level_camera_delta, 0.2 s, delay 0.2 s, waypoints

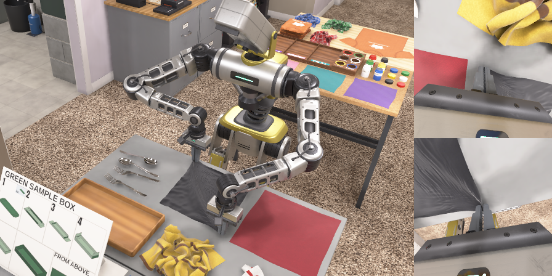R 7 1117 1368, 0 100 0, -86 0 52, 4. L 106 1112 978, -1 100 1, -86 -2 51, 2. Base. Camera 1952, 3 59 80, 100 -5 0

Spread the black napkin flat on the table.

R494499502500500500515 L500500501500500500498 B500500500
